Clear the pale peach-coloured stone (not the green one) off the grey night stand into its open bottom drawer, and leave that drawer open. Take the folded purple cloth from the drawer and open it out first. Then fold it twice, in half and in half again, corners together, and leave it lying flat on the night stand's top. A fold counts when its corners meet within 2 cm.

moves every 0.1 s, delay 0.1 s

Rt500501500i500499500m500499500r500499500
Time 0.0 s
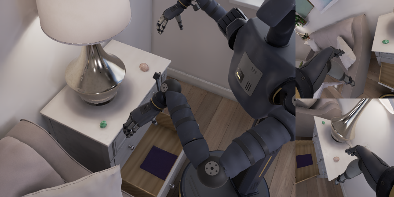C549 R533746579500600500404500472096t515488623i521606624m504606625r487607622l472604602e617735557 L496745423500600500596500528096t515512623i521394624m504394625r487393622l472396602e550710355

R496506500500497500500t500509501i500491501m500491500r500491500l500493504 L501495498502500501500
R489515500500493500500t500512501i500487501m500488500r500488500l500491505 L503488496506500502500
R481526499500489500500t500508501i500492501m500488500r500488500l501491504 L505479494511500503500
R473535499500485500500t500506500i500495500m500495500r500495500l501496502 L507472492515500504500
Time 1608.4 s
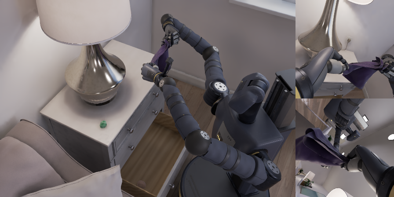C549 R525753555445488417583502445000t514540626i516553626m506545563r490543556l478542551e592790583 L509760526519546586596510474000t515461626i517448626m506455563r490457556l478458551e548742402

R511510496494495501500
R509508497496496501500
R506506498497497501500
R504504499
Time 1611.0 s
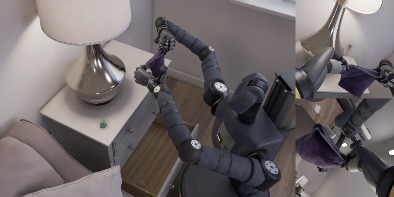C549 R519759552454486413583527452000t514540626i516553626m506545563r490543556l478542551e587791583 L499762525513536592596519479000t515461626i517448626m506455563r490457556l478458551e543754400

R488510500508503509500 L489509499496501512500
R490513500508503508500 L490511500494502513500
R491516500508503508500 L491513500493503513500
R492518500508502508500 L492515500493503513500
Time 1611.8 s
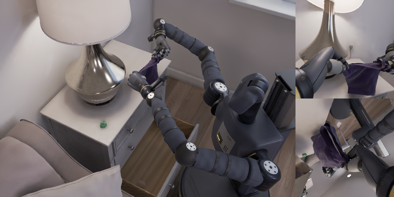C549 R511773552449495414568558456000t514540626i516553626m506545563r490543556l478542551e586791583 L491775524502552585582548468000t514461626i517448626m506455563r490457556l478458551e540761402

R501519500506501506500 L501518500496502509500
R501519501506502506500 L501519500496502508500
R502519501506502505500 L502519500496502507500
R503517501506501505500 L504516501497501507500
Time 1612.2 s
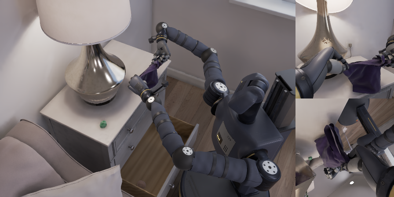C549 R511782552447498415561568460000t513540626i516553626m506545563r490543556l478542551e591794582 L492783525498558582574556463000t514461626i517448626m506455563r490457556l478458551e538768401

R502514501505501504500 L504514501497501506500e498510500
R502510501503501503500 L502510500498501503500
R502506500 L502505500499501502500
R501503500501500500500 L501503500
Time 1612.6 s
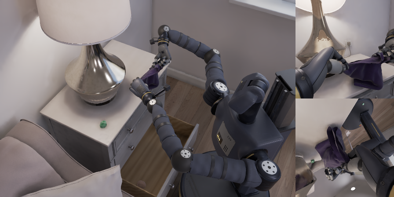C549 R512788553446500416557574464000t513540625i516553626m506545563r490543556l478542551e595795582 L493789525495560579569560459000t514461625i517448626m506455563r490457556l478458551e537773401

R500500500501500500500
hold
hold
hold
hold
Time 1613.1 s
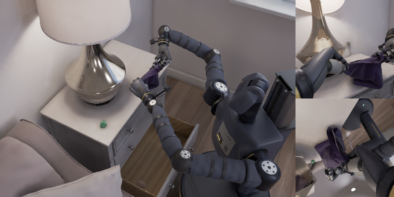C549 R512788552446501416557574464000t513540625i516553626m506545563r490543556l478542551e595796582 L493789525494561579569560459000t514461625i517448626m506455563r490457556l478458551e537774401

R500497500499500499500 L500497499500500499500
R500494500498500498500 L500494499501499498500
R500489501496501495500 L500489500502498496500
R499484502495501493500 L500485500503498493500
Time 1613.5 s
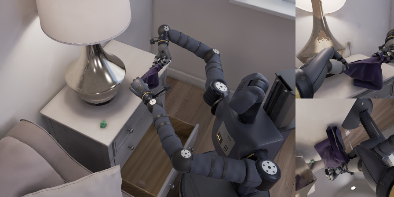C549 R512786553446500416558572462000t513540625i516553626m506545563r490543556l478542551e595795582 L493788525495560580571559460000t514461625i517448626m506455563r490457556l478458551e537772401

R497480503493500491500 L500481500505498491500
R496478503491501490500e485497501 L500480500506498490500
R494480503491501489500 L499480499505498489500
R493483504491501489500 L499482499505498489500
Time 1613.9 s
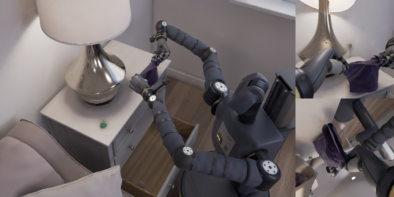C549 R511777554444498417567558454000t513540625i516553626m506545563r490543556l478542551e590793583 L493779525501554584580551467000t514461625i517448626m506455563r490457556l478458551e538767401

R492486505492501490500 L499485500506497489500
R489488505495502492500 L498487500506497489500
R485490504496502494500 L498489499506498489500e503491501
R482492504497502495500 L497490498506498489500e503491501
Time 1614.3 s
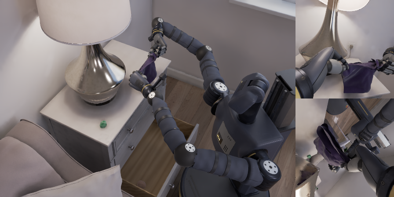C549 R506772556443498418573543448000t513540625i516553626m506545563r490543556l478542551e583790583 L493772525506546588588539474000t514461625i517448626m506455563r490457556l478458551e540763402

R479493504497502495500 L496491498506498489500e501495502
R477494503497502495500 L495493498505498490500e501497501
R479496501498501495500 L496495498505499491500e500498501
R482498500499501496500 L496497499504499493500
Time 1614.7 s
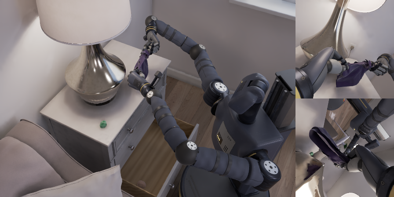C549 R497769558441499419575535444000t513540625i516553626m506545563r490543556l478542551e574787582 L491769525510537592594526479000t514461625i517449626m506455563r490457556l478458551e541760402

R487499500499502498500 L497498499503499495500
R492500500499501499500
R496499499 L500499499501500499500
hold
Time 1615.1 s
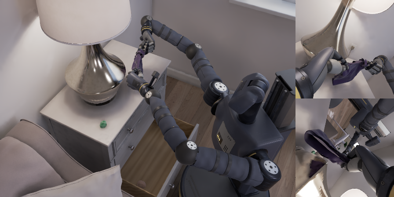C549 R491769558440500420576531443000t513540625i516553626m506545563r490543556l478542551e568785581 L490768525512533594596520481000t514461625i517449626m506455563r490457556l478458551e540760402

R500500500500501500500 L500500499
R501500501
hold
hold
